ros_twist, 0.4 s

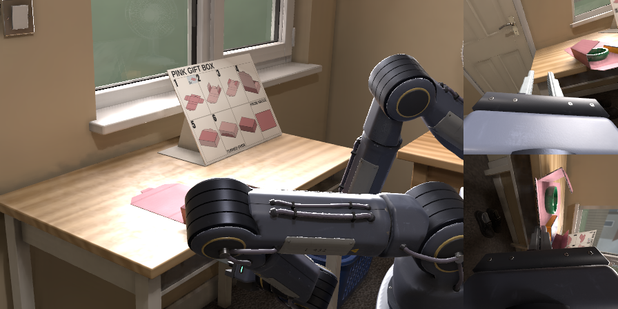R 499 3 17, 94 0 -35, 35 0 94, 1. L 472 226 52, 100 0 0, 0 -93 -36, 27. Base. Camera -176 1061 609, 56 -76 -32, -80 -60 3

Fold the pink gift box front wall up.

right_twist: {linear: {x: 0.016, y: -0.003, z: 0.026}, angular: {x: -0.02, y: 0.67, z: 0.00}}
right_gripper: {position: 0.000}
left_twist: {linear: {x: 0.001, y: 0.009, z: -0.005}, angular: {x: -0.50, y: 0.01, z: 0.00}}
left_gripper: {position: 0.027}
cmd_vel: {linear: {x: 0.000, y: 0.000}, angular: {z: 0.000}}
